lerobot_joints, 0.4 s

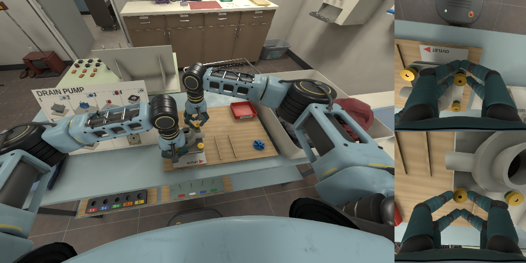R joints 84 23 -89 84 85 -89 -34, 504 -64 121, -1 0 -100, -10 100 0, 21, tips 19 -19 131, 19 18 131, -19 6 126, -19 -6 126. L joints 75 27 -83 116 78 -96 3, 364 37 122, 0 1 -100, -10 100 1, 0, tips 19 7 128, 19 -5 127, -19 -18 131, -19 18 131. Torso joints 713. Base. Head -9 54. Camera 126 -11 582, 57 -9 -82, -15 -99 0
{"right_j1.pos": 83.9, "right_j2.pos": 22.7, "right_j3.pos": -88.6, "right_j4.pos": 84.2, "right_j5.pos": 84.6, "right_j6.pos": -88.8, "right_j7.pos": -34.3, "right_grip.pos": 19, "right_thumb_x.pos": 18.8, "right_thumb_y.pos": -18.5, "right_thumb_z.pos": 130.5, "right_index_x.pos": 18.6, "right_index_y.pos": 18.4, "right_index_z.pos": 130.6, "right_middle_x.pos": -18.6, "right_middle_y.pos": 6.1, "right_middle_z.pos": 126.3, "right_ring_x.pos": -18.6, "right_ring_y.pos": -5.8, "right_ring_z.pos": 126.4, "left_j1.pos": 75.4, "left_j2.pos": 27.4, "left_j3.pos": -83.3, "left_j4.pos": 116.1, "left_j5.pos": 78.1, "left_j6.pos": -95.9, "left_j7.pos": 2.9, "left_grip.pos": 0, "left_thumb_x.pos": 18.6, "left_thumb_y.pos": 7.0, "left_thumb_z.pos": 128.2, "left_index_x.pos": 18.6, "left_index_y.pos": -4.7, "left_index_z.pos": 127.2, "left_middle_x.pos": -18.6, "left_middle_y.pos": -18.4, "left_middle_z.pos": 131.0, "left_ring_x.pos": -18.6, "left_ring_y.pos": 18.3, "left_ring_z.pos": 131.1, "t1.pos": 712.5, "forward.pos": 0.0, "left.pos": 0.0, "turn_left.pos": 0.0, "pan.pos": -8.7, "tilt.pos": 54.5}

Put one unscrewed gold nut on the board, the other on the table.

{"right_j1.pos": 84.9, "right_j2.pos": 22.8, "right_j3.pos": -87.8, "right_j4.pos": 84.5, "right_j5.pos": 85.3, "right_j6.pos": -90.1, "right_j7.pos": -34.2, "right_grip.pos": 6, "right_thumb_x.pos": 18.8, "right_thumb_y.pos": -10.0, "right_thumb_z.pos": 128.0, "right_index_x.pos": 18.6, "right_index_y.pos": 6.4, "right_index_z.pos": 126.6, "right_middle_x.pos": -18.6, "right_middle_y.pos": 5.6, "right_middle_z.pos": 126.8, "right_ring_x.pos": -18.6, "right_ring_y.pos": -6.8, "right_ring_z.pos": 127.4, "left_j1.pos": 76.4, "left_j2.pos": 27.3, "left_j3.pos": -82.0, "left_j4.pos": 116.4, "left_j5.pos": 79.6, "left_j6.pos": -97.0, "left_j7.pos": 3.4, "left_grip.pos": 0, "left_thumb_x.pos": 18.6, "left_thumb_y.pos": 1.8, "left_thumb_z.pos": 125.7, "left_index_x.pos": 18.6, "left_index_y.pos": 3.9, "left_index_z.pos": 122.7, "left_middle_x.pos": -18.6, "left_middle_y.pos": 1.7, "left_middle_z.pos": 123.2, "left_ring_x.pos": -18.6, "left_ring_y.pos": -1.6, "left_ring_z.pos": 123.0, "t1.pos": 712.6, "forward.pos": 0.0, "left.pos": 0.0, "turn_left.pos": 0.0, "pan.pos": -8.7, "tilt.pos": 54.5}
